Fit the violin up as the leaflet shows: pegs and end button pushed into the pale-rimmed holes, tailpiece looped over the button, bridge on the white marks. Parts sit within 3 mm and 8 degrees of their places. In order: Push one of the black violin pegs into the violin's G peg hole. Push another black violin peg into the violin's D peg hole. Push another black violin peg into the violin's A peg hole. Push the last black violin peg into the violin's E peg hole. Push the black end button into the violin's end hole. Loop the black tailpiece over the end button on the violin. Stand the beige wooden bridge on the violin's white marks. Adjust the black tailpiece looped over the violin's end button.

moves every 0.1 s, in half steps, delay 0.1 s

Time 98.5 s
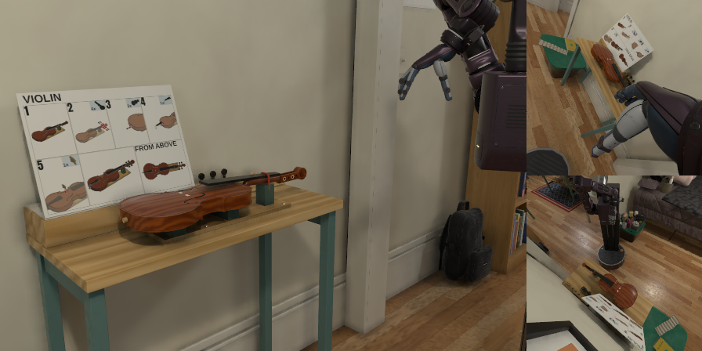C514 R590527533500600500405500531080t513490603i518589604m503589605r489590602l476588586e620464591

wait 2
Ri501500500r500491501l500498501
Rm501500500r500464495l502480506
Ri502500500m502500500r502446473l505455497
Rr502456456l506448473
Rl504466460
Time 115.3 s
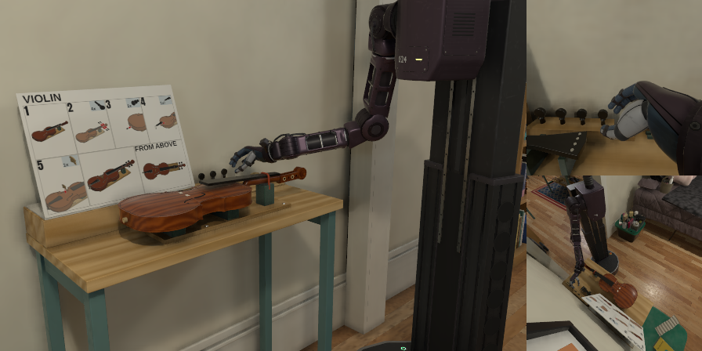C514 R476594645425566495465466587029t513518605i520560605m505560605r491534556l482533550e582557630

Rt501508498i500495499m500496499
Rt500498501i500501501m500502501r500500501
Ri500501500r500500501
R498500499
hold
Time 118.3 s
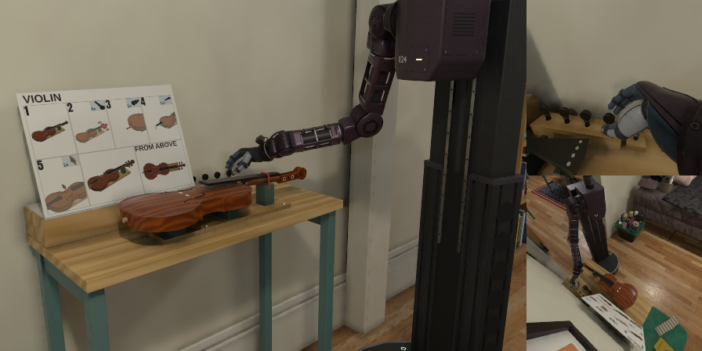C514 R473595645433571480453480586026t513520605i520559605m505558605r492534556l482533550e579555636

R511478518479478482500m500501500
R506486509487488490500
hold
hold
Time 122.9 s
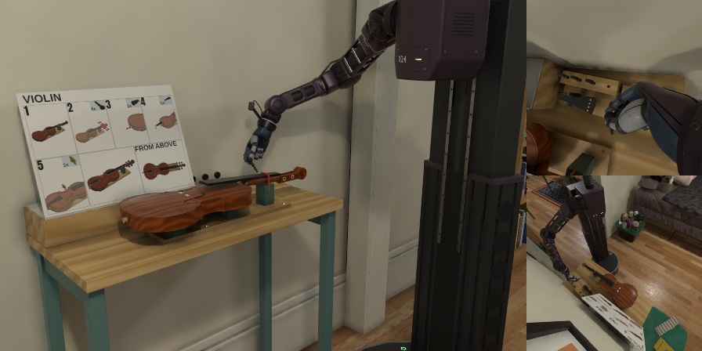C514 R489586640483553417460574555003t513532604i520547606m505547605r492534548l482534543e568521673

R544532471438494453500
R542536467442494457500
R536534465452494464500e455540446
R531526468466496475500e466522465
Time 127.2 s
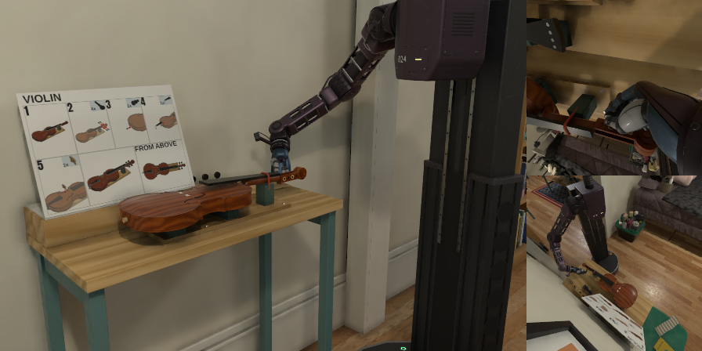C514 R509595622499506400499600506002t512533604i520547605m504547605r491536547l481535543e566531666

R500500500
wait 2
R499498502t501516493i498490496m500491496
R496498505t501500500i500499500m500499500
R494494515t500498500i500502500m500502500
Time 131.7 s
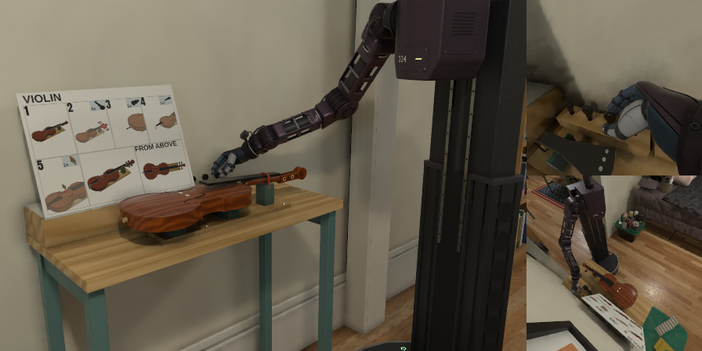C514 R462598639445574462440496580021t512522605i520556605m505555605r491534555l482533550e562543650

Rt500506500i500495500m500495500
Rt500506500i500495500m500495500
Rt500506500i500495500m500495500
Rt500506500i500495500m500495500
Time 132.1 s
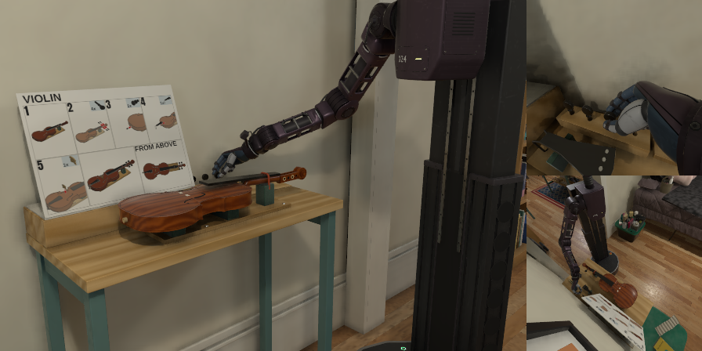C514 R462598639445574462440496580009t512528605i520550605m505550605r491534555l482533550e562543650

Ri500495500m500495500
Rt501505498i500498499m500498499
Rt501512495i499496498m500496497r500500498l501500499
Rt502518493i498494497m500493496l501500498
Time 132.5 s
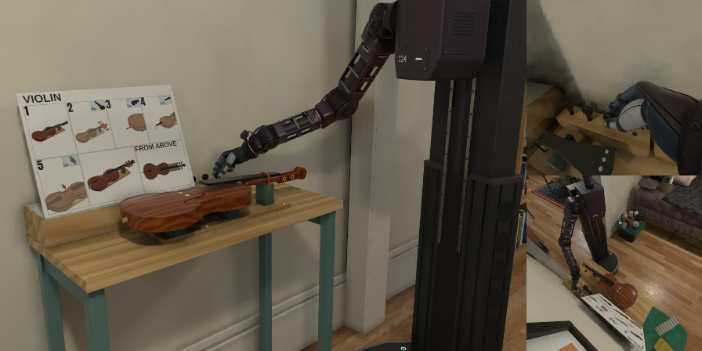C514 R462598639445574462440496580005t512530606i520547606m505547606r491534555l482533550e562543650

Rt502518493i498492497m500492496r500500497
Rm499491496l501500498
R501498498r500500498l501500498
Rr500500498
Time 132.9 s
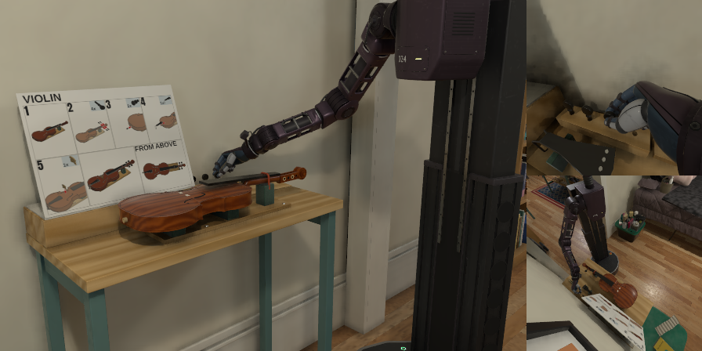C514 R462598639445574462440496580003t513532604i519548605m506547606r491534553l482533548e562543650

R501490498r500500498l500500498
R501478498
R501464498498500499500r500500498l500500498e498480529
R503454500e498472536
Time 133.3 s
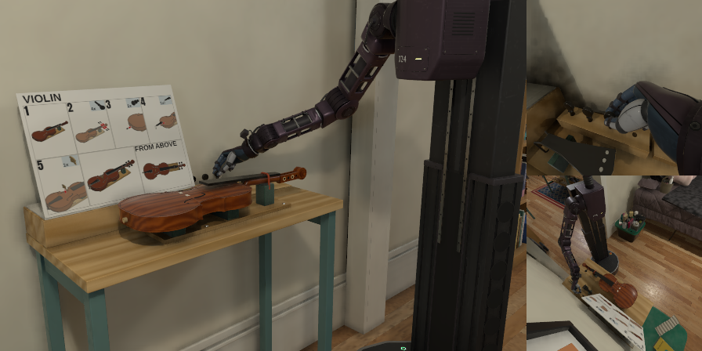C514 R462596639445574462440496580003t513532604i519548605m505547606r492533550l482533545e562542652

R512452501492500494500
R528458506482500484500r500501498l500501499
R548468509468498473500
R569474512456496462500
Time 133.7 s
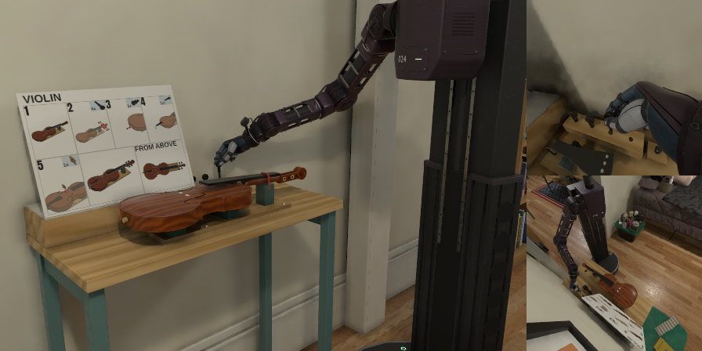C514 R464589639448574458440503580003t513532604i519548605m505547606r492533549l482533544e563536659

R577482511448494456500
R574490508446494455500
R567500508448496456500
R560504510453498460500
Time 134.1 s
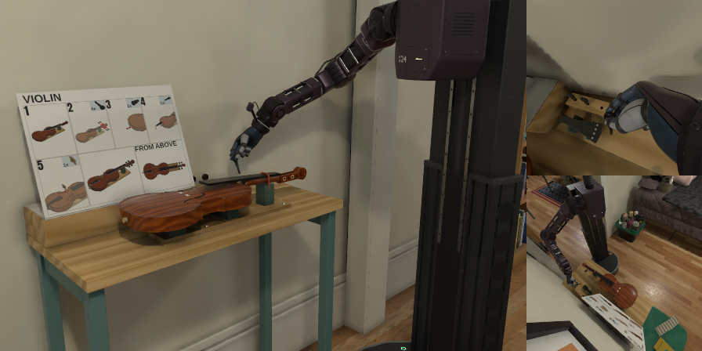C514 R478585641468569435444542571003t513532604i519548605m505547606r492534548l482534544e563517673

R556506509456500462500
R557508508455500464500e516504505
R562514504448498459500
R567520498442496454500
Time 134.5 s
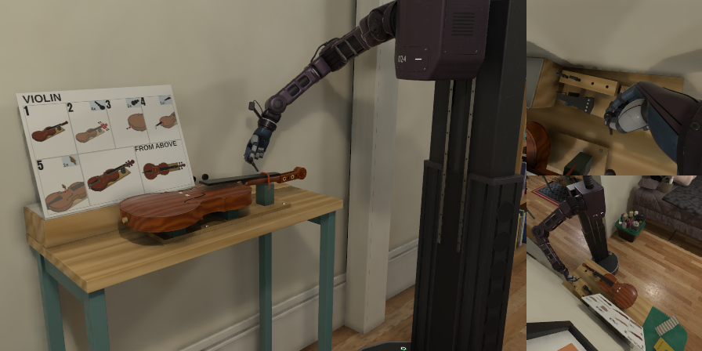C514 R491586642486550415461576551003t513532604i519548605m505547606r492534548l482534544e563509677

R565528486439496452500
R560534477441496456500t501516494r500501499l500501499
R552536471450496460500
R542530471463496470500
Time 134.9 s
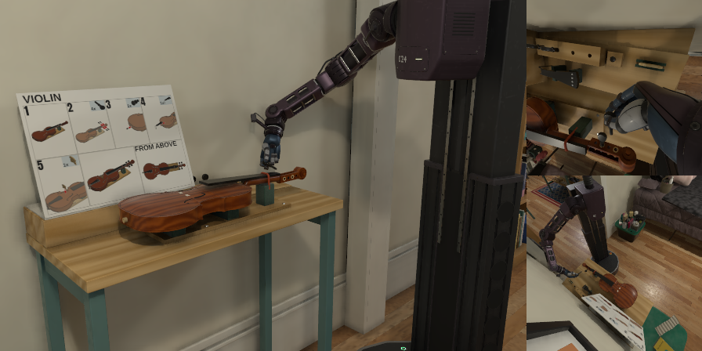C514 R502590640497520402484596521003t513532604i519548605m505547606r492534548l482534543e564521672

R532520474479498482500
R524514478
R518508483
R511506488500498500500
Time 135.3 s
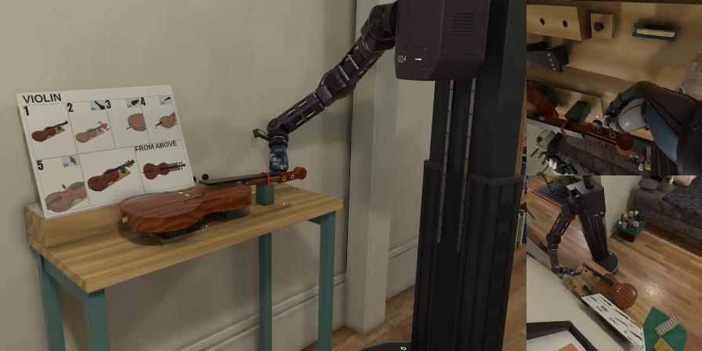C514 R509595635500503400498600503003t513532605i519548605m505547606r492535547l482535543e564529666

hold
hold
hold
R501498498
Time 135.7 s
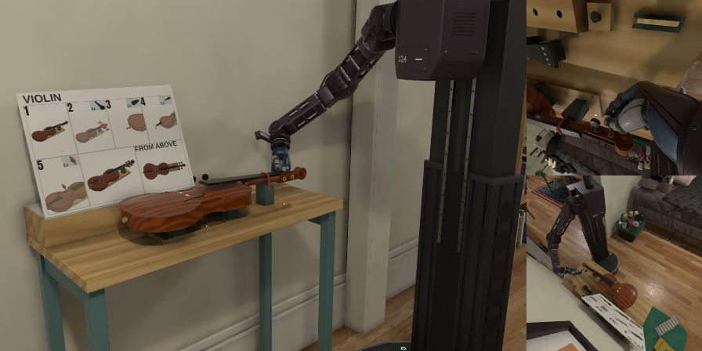C514 R510595634500503400498600503003t513532605i519548605m505547606r492535547l482535543e564529666

hold
hold
R502498497502502501500
R505498494503504502500
R506498492505504506500t500516494m500491495r500501500
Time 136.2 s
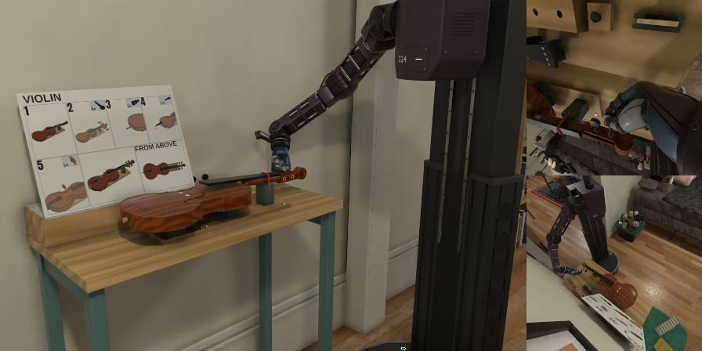C514 R510595634500503400497600503003t513532605i519548605m505547606r492535547l482535543e564529666

R507498490505504506500
R508500489
R508500489
R507500490
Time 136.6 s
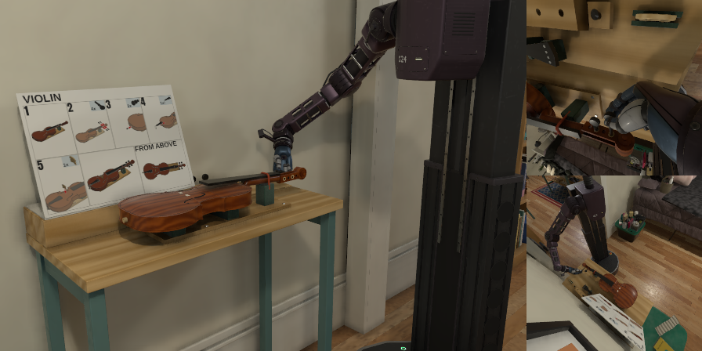C514 R511595633498506400494600506003t512532605i519547605m506547605r492536547l482535543e568527669

hold
hold
R501498496
hold
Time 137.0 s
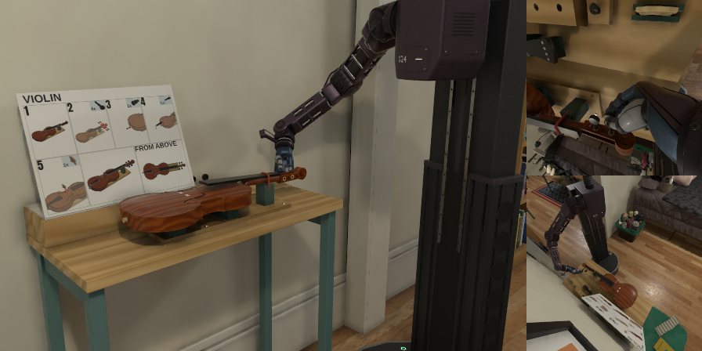C514 R512595632498506400494600506003t512532605i519547605m506547605r492536547l482535543e569527669

hold
hold
R505500494t502524489i498488495m498487493
R508500489t503532483i497484492m498484490
R515498484t504532482i497483492m500483490
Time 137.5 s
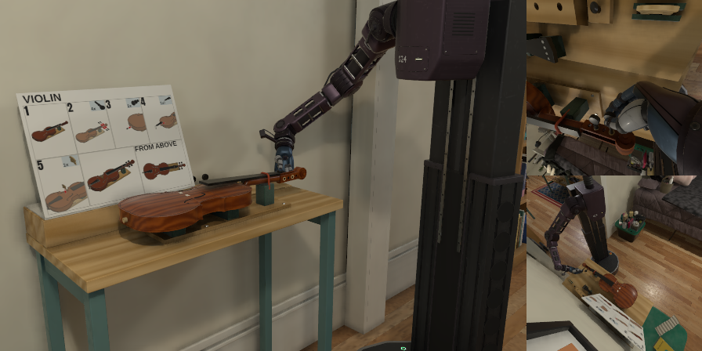C514 R512595632497506400494600506002t512532604i519547605m504547605r492536547l482535543e569527669

R518498479501500498500m502484490
R521498476t503532482i498483492
R520500477
R518500479
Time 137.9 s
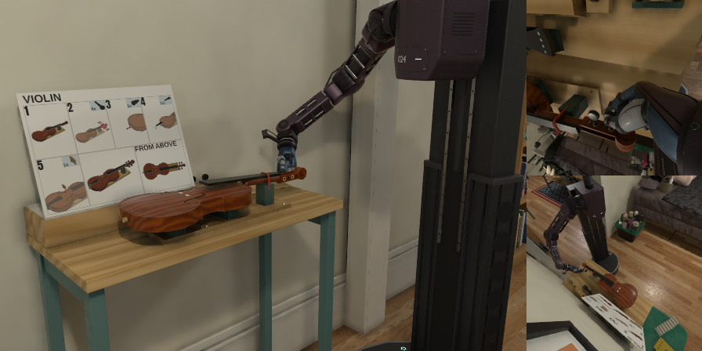C514 R514595629497506400495600507001t514532604i520547605m505546605r492536547l482535543e571526671

R516498479
R512498484t500531483i499482491
hold
R504498491
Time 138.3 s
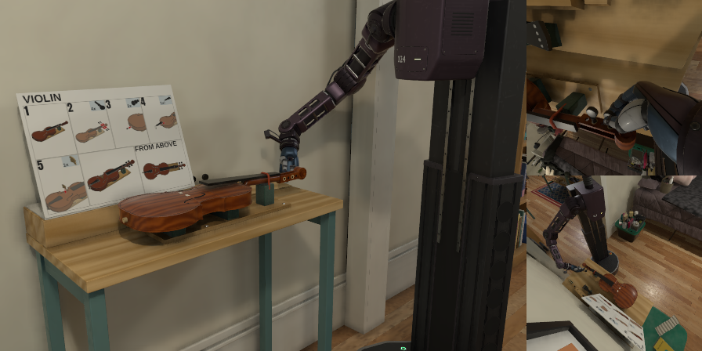C514 R516595628497507400494600507001t515532604i519547605m506546604r492536547l482535543e572525671

R501498496t498532482i496484492m498485491
R496498499
R493498502
Ri500482491
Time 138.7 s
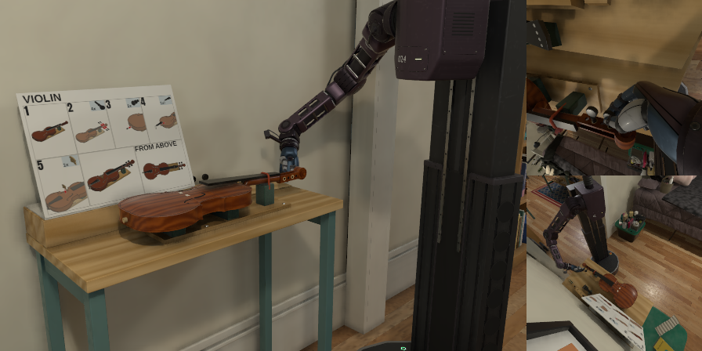C514 R516595628497506400495600507001t514533604i517547605m506546604r492536547l482535543e572526671

hold
hold
R498500503t499517493i500490496m499492496
R498500506t500501500i499500500m499500500
